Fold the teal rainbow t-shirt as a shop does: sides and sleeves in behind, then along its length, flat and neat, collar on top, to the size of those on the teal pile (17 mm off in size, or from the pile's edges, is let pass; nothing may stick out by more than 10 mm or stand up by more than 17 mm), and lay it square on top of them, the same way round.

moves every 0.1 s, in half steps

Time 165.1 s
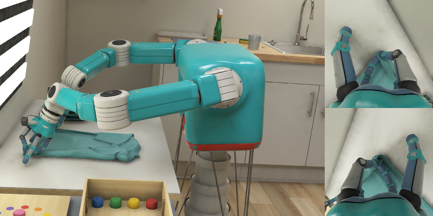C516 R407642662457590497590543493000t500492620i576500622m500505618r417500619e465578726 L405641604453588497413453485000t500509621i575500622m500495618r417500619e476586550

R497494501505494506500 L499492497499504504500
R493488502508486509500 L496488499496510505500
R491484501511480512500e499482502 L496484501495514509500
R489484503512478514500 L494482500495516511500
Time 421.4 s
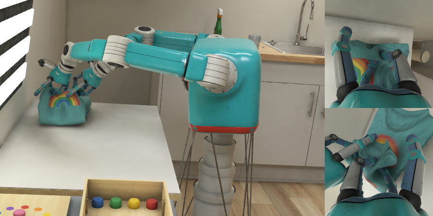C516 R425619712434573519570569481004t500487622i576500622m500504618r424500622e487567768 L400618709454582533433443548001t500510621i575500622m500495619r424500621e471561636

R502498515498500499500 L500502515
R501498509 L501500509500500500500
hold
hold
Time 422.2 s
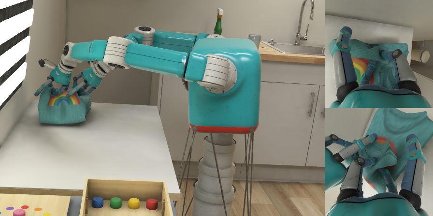C516 R424620714434573518570568480004t500487622i576500622m500504618r424500622e487567770 L400619711454583533433444548001t500510621i575500622m500495619r424500621e471563639

L500496494 B500500496
R502496494 L500498492 B500500492
R502496494500500500500 L500498492500498500500 B500500488
R503496490500498500500 L501496490 B500500485
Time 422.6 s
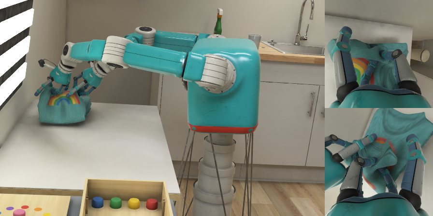C516 R425620715435573519570568479004t500487622i576500622m500504618r424500622e488567770 L400619712455583534433444549001t500510621i575500622m500495619r424500621e470562638

R500496485500496500500 L499496483500498500500 B500499483
R498496480500496500500 L497498476500496500500 B500498481
R498496474500494500500 L498498468499494502500 B500498480
R498496468500494500500 L499496464499494502500 B500497480
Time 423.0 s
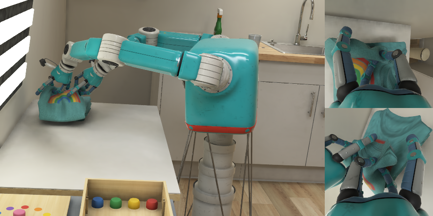C516 R425620718435573520570568478004t500487622i576500622m500504618r424500622e492568770 L400619715455583534434444550001t500510621i575500622m500495619r424500621e466561639

R496494465499494502500 L496496459500492500500 B500496479
R497496463499492502500 L495496456500492500500 B500495478
R497496463500492500500 L497496457500492500500 B500494477
R497496463500492500500 L497498455500492500500 B500493477
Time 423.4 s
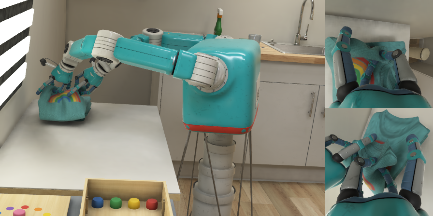C516 R425620718435573521570568478004t500487622i576500622m500504618r424500622e496568768 L401619716456583535435444551001t500510621i575500622m500495619r424500621e462558637

R497496461500490500500 L496498453500492500500 B501492477
R497496463500492500500 L495496455500492500500 B501491477
R495498463500492500500 L495496456500492500500 B501490479
R497496461499492502500 L498496453499492502500 B502489479
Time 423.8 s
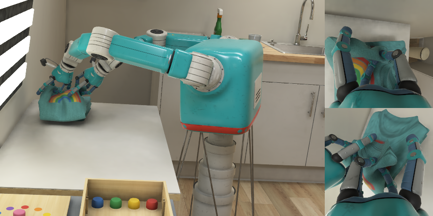C516 R426620718435573521570568478004t500487622i576500622m500504618r424500622e501569766 L401619716456583535435444551001t500510621i575500622m500495619r424500621e458556635

R498494466499492502500 L499496458499492502500e500482473 B503488481
R496496467500492500500 L495498463500492500500 B503487485
R496496467500494500500 L495498461500494500500 B503486488
R499496468500494500500 L499498464500494500500 B503486491
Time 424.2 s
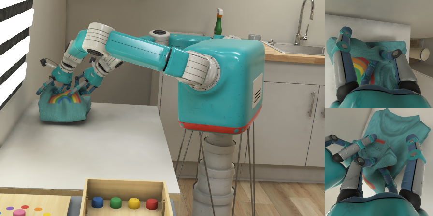C516 R425620717435573521570568478004t500487622i576500622m500504618r424500622e504569763 L401619714455582534434443550001t500510621i575500622m500495619r424500621e455553634

R499496477499494502500 L498498472500494500500 B502485494
R501496484 L500498479 B502485496
R502496488500498500500 L501496484500498500500
R500498492 L499498491
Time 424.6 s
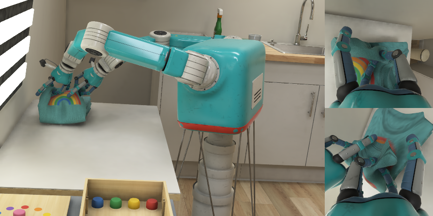C516 R425620715435573520570568479004t500487622i576500622m500504618r424500622e504569761 L401619712455583534433444549001t500510621i575500622m500495619r424500621e454552631

R500496492500498500500 L499496491500498500500
R502496492 L500496492
L499498496
hold
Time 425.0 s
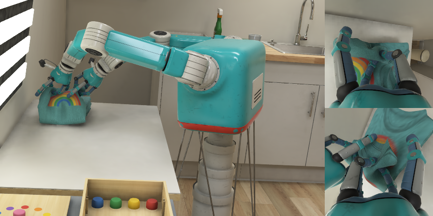C516 R425620714435573519570568480004t500487622i576500622m500504618r424500622e504569760 L400619711455583533433444548001t500510621i575500622m500495619r424500621e454552630

R503496499
hold
hold
B500500500
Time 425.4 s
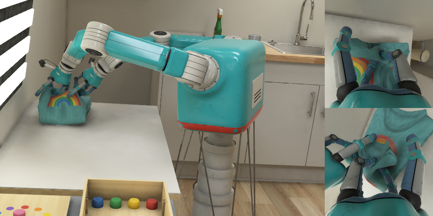C516 R425620714435573519571568480004t500487622i576500622m500504618r424500622e504569760 L400619711455583533433444548001t500510621i575500622m500495619r424500621e454552630

hold
hold
R500498500
hold
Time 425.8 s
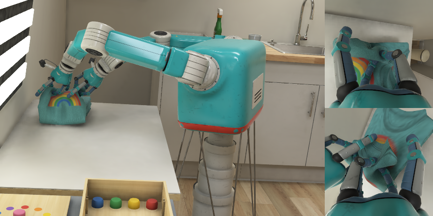C516 R425620714435573519570568480004t500487622i576500622m500504618r424500622e505569760 L401619711455583533433444548001t500510621i575500622m500495619r424500621e454552630

L503496499
hold
hold
R503498505 L500498506
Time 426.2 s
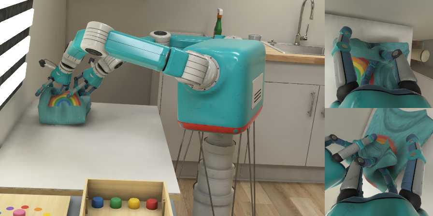C516 R425620714435573519570568480004t500487622i576500622m500504618r424500622e504570760 L400619711455583533433444548001t500510621i575500622m500495619r424500621e454552630

R501498511 L501498511
R500498515499500497500 L500500515498500499500
R501498517 L498500518
R500498519499500497500 L498500520499500497500
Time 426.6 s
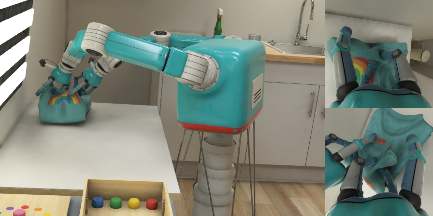C516 R425621718436574519572567480004t500487622i576500622m500504618r424500622e505570763 L400619715455583533432445549001t500510621i575500622m500495619r424500621e454553634

R500500521 L498500520499500497500
R499500523499500497500 L499502523497500497500
R501500523 L499500525
R501500523499500497500 L499500525498500499500
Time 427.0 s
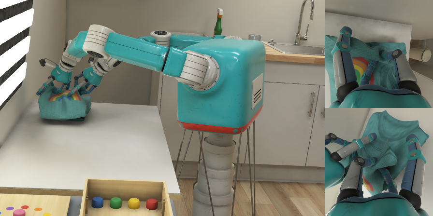C516 R424621723437576518573566479004t500487622i576500622m500504618r424500622e505570766 L400620720457585531431447550001t500510621i575500622m500495619r424500621e454555640

R501500523 L499500523499500497500
R499500523499500497500 L497500522497500497500
R499500523 L497500522
R500500519501500498500 L500502519499500497500
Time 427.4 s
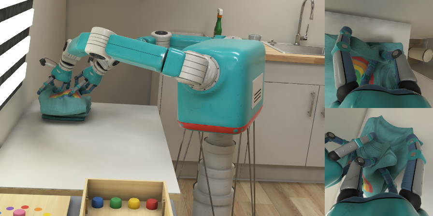C516 R424622728438577517574564479004t500487622i576500622m500504618r424500622e506570770 L399621725459586529430450551001t500510621i575500622m500495619r424500621e455558646

R501498517501500498500 L502500515499500497500
R502498515 L500500515
R502498513 L500500513498500499500
R502498507 L500498506
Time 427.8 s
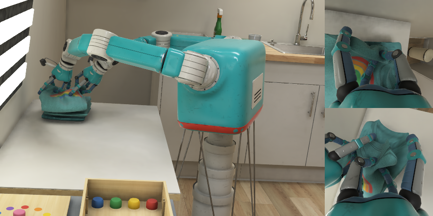C516 R424623731439577517575563479004t500487622i576500622m500504618r424500622e506571773 L399622727460587528429451551001t500510621i575500622m500495619r424500621e456560650

hold
hold
hold
hold
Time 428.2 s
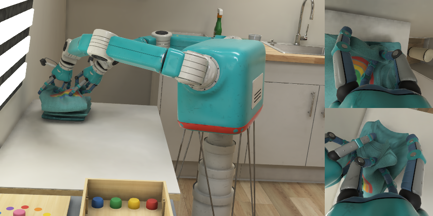C516 R424623731439577517575563479004t500487622i576500622m500504618r424500622e506571773 L399622727460587528429451551001t500510621i575500622m500495619r424500621e456560651

hold
hold
hold
hold
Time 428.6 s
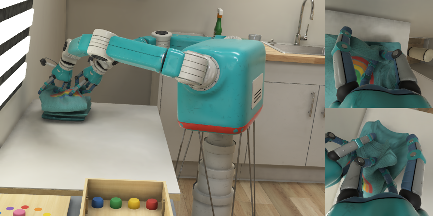C516 R424623731439577517575563479004t500487622i576500622m500504618r424500622e506571773 L399622727460587528429451551001t500510621i575500622m500495619r424500621e456560651

hold
hold
hold
hold
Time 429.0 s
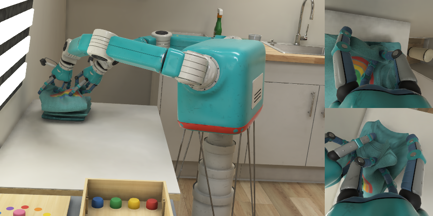C516 R424623731439577517575563479004t500487622i576500622m500504618r424500622e506571773 L399622727460587528429451551001t500510621i575500622m500495619r424500621e456560651

hold
hold
hold
hold
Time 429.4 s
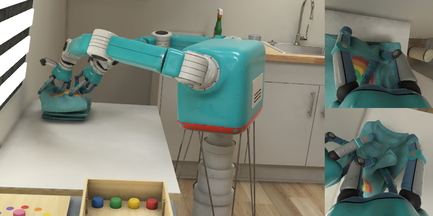C516 R424623731439577517575563479004t500487622i576500622m500504618r424500622e506571773 L399622727460587528429451551001t500510621i575500622m500495619r424500621e456560651

hold
hold
hold
hold
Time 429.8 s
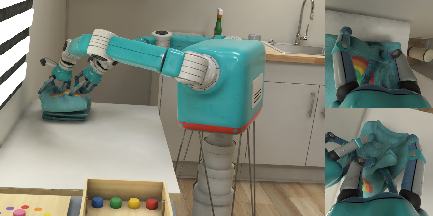C516 R424623731439577517575563479004t500487622i576500622m500504618r424500622e506571773 L399622727460587528429451551001t500510621i575500622m500495619r424500621e456560651

hold
hold
R503498505499500497500 L501498503
R501498509 L500500508
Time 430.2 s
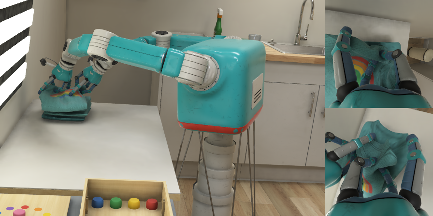C516 R424623731440578517575563479004t500487622i576500622m500504618r424500622e506571773 L399622728460587528429451551001t500510621i575500622m500495619r424500621e456560651

R502500513 L500502513499500497500
R502500513499502497500 L500500513
R502500513 L502500515499500497500
R502500513499500497500 L502502515
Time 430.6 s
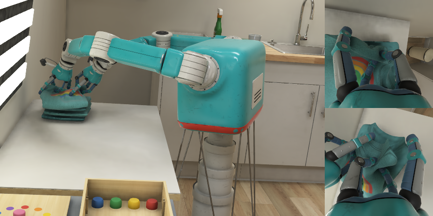C516 R424624734441579517576561478004t500487622i576500622m500504618r424500622e507571775 L399623731462588527428453552001t500510621i575500622m500495619r424500621e457562655

R502500513 L500502513498500499500
R501498511501500498500 L500500508498500499500
L501498504
hold
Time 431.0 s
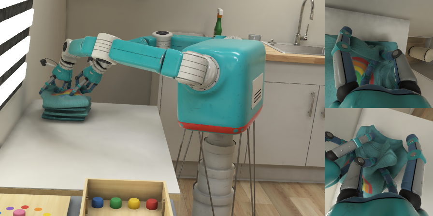C516 R423624736442580517577560479004t500487622i576500622m500504618r424500622e507571776 L399623733463589526428454552001t500510621i575500622m500495619r424500621e459564659

hold
hold
hold
hold
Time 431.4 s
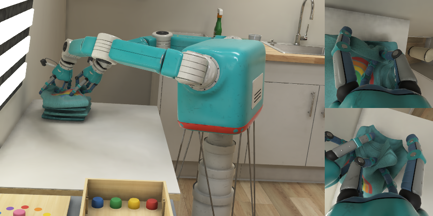C516 R423624736442580517577560479004t500487622i576500622m500504618r424500622e507571776 L399623733463589527428454552001t500510621i575500622m500495619r424500621e459564659

hold
hold
hold
hold
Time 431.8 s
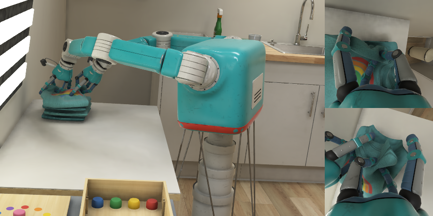C516 R423624736442580517577560479004t500487622i576500622m500504618r424500622e507571776 L399623733463589527428454552001t500510621i575500622m500495619r424500621e459564659

hold
hold
hold
hold
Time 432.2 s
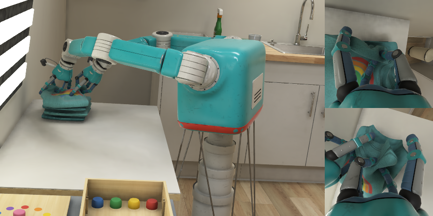C516 R423624736442580517577560479004t500487622i576500622m500504618r424500622e507571776 L399623733463589527428454552001t500510621i575500622m500495619r424500621e459564659

R503498503500502500500 L501498504500502500500
R503498505499504502500 L501498509502504501500
R503498505499506502500 L501498511501506503500
R503496505499508502500 L500498508501506503500
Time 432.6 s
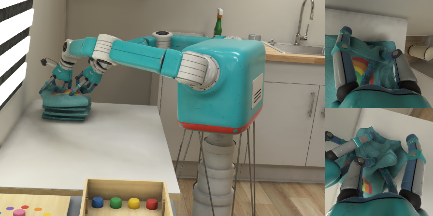C516 R424624737442580518576561476004t500487622i576500622m500504618r424500622e507571776 L399623735463588528430453554001t500510621i575500622m500495619r424500621e459564660

R503498503501508503500 L501498509501508503500
R501498503501508503500 L501498509501508503500
R502500501500506500500 L500500508501506503500
R502504501500504500500 L500504506501506503500
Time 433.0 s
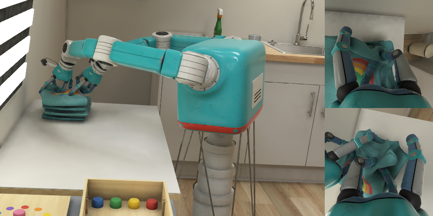C516 R424625738443579522574561472004t500487622i576500622m500504618r424500622e507572775 L399624737463588531433452557001t500510621i575500622m500495619r424500621e460566661

R502506501 L501506503
R502506501500502500500 L502508501
R504506499
R503500499 L500502500
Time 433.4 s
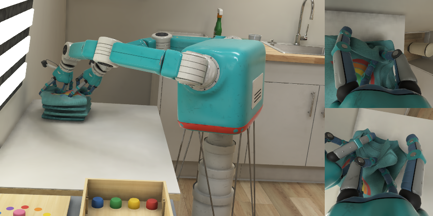C516 R424627738443579522574561471004t500487622i576500622m500504618r424500622e507573775 L399625737463587532434451558001t500510621i575500622m500495619r424500621e460567661

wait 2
Rt500526480 L500498500t500475481m500529474
R503496499t500520487i505500498m500480485r495500497 Lt500482487i506500497m500521483r495500498
R504496499t500507496i514500492m500498498r488500493 L499496502t500495496i514500492m500504497r486500493
Rt500496501i515500490m500512505r485500491 Lt500506501i516500490m500490504r484500490
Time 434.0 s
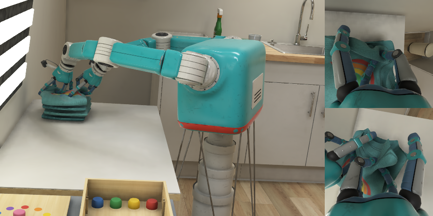C516 R424626738443579522574561471005t500486622i581500619m500505618r420500620e507573775 L399625737463587532434451558003t500510621i581500619m500494619r419500619e460567662

Rt500495501i514500490m500514505r485500490 Lt500507502i514500490m500488505r488500492
Rm500513505r489500492 Lt500507502i510500493m500487505
Rt500498500i506500495m500510503 Lm500488504r496500497
Rt500497500m500509502 Lt500503500m500486503r497500497
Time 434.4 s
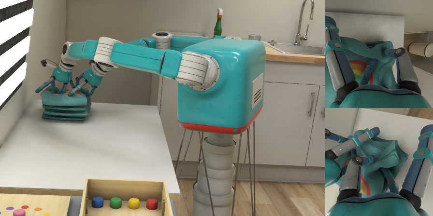C516 R424626738443579522574561471024t500481624i595500610m500518623r404500609e507573775 L398625737463587532434451557017t500518623i596500609m500487621r407500612e460567662

R503496499t500498500i502500499 Lt500501500m500486503r497500497
R503496499t500498500m500509501 L502500501t500502500m500484503r497500497
R503496499 Lm500484504r498500498
Rt500498500m500509501 L502502501t500503500m500483504
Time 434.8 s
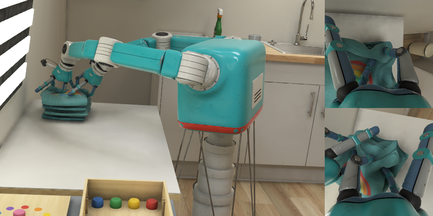C516 R424626738443579522574561471030t500479624i597500608m500522623r403500608e507572775 L398624738463587532434451557025t500520623i596500609m500482622r408500612e460567663

R503496499m500509501 L502502501t500503500m500483504
R503496499t500497500m500510501 L502502501t500504500m500481503r498500498
R503496499 L503502499m500481503
R503496499t500496500m500510501 L503502499t500504500m500479503
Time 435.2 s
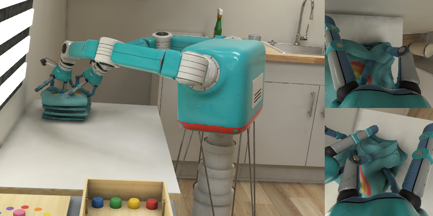C516 R424625738443579522574561471037t500476624i596500608m500526623r403500608e507572775 L398624738463587532435451557033t500524623i596500609m500477622r410500613e461567663

R503496499 L503502499m500480503
R503496499t500496500m500511501 L502502501t500504500m500478502
R503496499 Lm500479502
R503496499t500497500m500511501 L503504499t500503500m500478502
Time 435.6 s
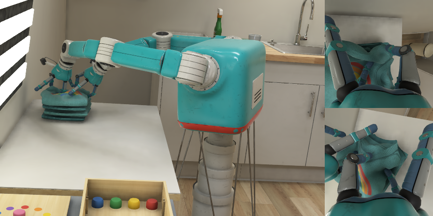C516 R425625738443579522574561471045t500472624i596500608m500530623r403500608e507572775 L397623738463587532434451557043t500528623i596500609m500472622r410500614e461567664

R503496499 L503504499m500478502
R503496499 L503504499
hold
L503506499
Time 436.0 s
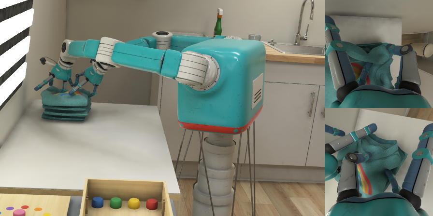C516 R425624738443579522574561471049t500470624i596500608m500533623r403500608e507571776 L397623738463587532434451557048t500530623i596500609m500469622r410500614e461567664

Rm500506501 Lm500481502
hold
Lm500482503
R503498499m500505502 L505506497
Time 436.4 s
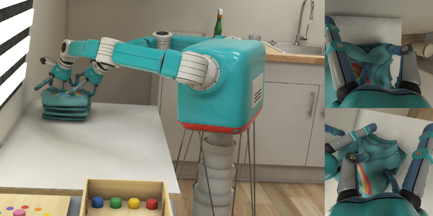C516 R425624738443579522574561471050t500470624i596500608m500533623r403500608e507571776 L397623739463587532434451557048t500530623i596500609m500468622r410500614e461568665

R505490497 L508498496m500483503
R510482495m500504502 L508492494
R514476494 L511484493
R517470493m500498500 L514478490m500487501
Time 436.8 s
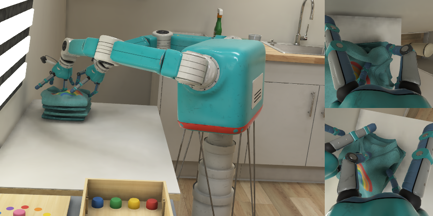C516 R427622737443579522574561471053t500470624i596500608m500536625r403500608e507570777 L398621738463587532434451558056t500530623i596500609m500461625r410500614e460565662

R519468493m500495499 L512472489m500493501
R521466494 L510466488m500499500
R523464495 L508462488m500507499
R525464493m500498499 L507464485m500513498
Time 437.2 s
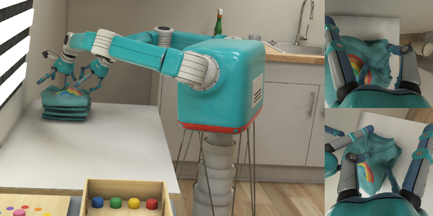C516 R431615736443579522574562472049t500470624i596500608m500532624r403500608e508566779 L400615735463587532434451558060t500530623i596500609m500456625r410500614e458559657

R525464495 L507466483m500513498
R522466496 L505466483
R522468496 L503470482
R520470498 L503472484
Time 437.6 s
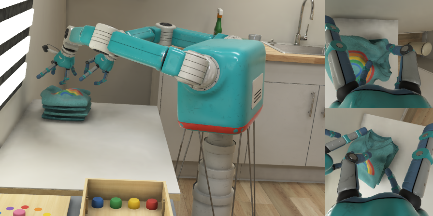C516 R436608735443579522573562472047t500470624i596500608m500530623r403500608e509562781 L401608732463587532434451558048t500530623i596500609m500468624r410500614e457554652

R517476499 L502476486
R515480498e506482508 L501480490
R509488499 L500488494
L503494497
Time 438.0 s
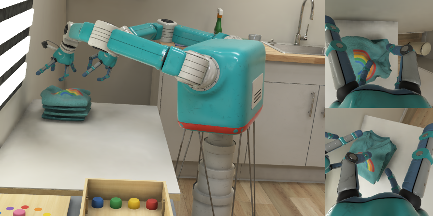C516 R438604735443579522573562472047t500470624i596500608m500530623r403500608e510558782 L401605729463587532434451558048t500530623i596500609m500469623r410500614e457552650

L503496499
hold
R504498499t500499499m500501500 Lt500501500
R510500495 L505498491
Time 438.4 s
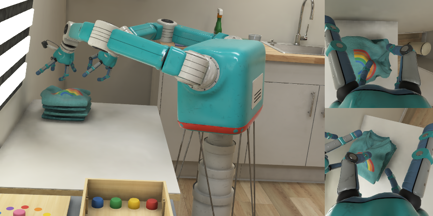C516 R439604734443579522574561472048t500470623i596500608m500531623r403500608e510558782 L401604729463587532434451558048t500530623i596500609m500469623r410500614e457552649

R518504491501498503500t500498500m500502500 L508500480t500502500m500499500
R523510486501494503500m500501500 L509500471
R526514485499494502500t500498500m500502500 L510500468501498498500t500502500m500498500
R528516486501494503500 L513502464
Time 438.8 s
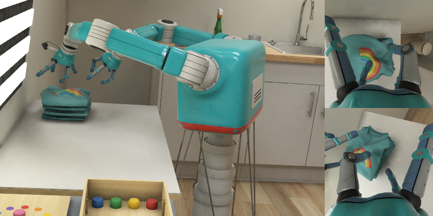C516 R443607732441578520574563474051t500468623i596500608m500532623r403500608e510559784 L403605724463587532434452557051t500532623i596500609m500468623r410500614e456550643

R528518484501494503500t500498500m500502500 L514504462500498500500t500502500m500497500
R527522481501494503500m500502500 L513504460
R525524481501494503500t500498500m500503500 L513506458500498500500t500503500m500497500e499488458
R522528482501494503500t500498500 L514508456t500502500e500486458
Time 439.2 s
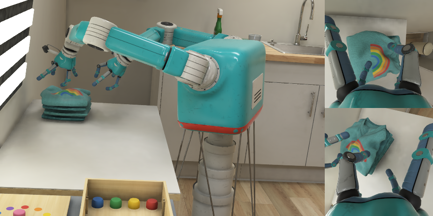C516 R448612728438577519573564478056t500466623i596500608m500534623r403500608e510562784 L405607715463587531433451556056t500535623i596500609m500465624r410500614e455548633

R521530481499492502500t500497500m500503500 L513508458500498500500t500502500m500498500
R519532481499492502500t500498500 L514512461500498500500
R516532482501494503500t500498500m500502500 L513514460500498500500t500502500m500498500
R514534483501494503500 L513514460500498500500
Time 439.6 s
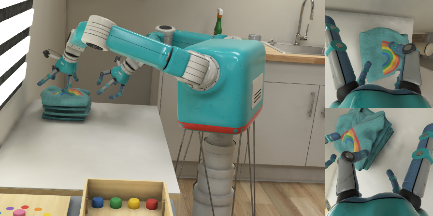C516 R452618724437576516573565482060t500463623i596500608m500537623r403500608e509566783 L407609707462587531433451555059t500536623i596500609m500464624r410500614e455546624

R511532485t500498500m500502500 L513514464500498500500t500502500m500498500
R509532486500496500500 L511514470500498500500
R506528487501494503500t500498500m500502500 L509514471t500502500m500498500
R503524490 L508512475501498498500
